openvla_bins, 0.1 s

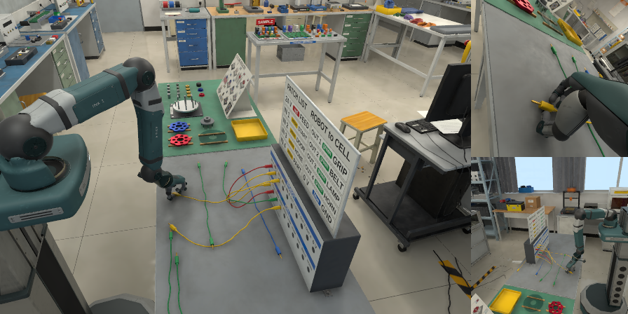R -247 166 1290, -2 81 58, 62 -45 64, 12, tips 17 28 107, 18 66 108, 6 44 74. Base. Camera 889, 1 -81 -58

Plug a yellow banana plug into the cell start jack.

128 128 129 128 128 128 33 128 128 128 128 128 128 128 128 128 128 128 128
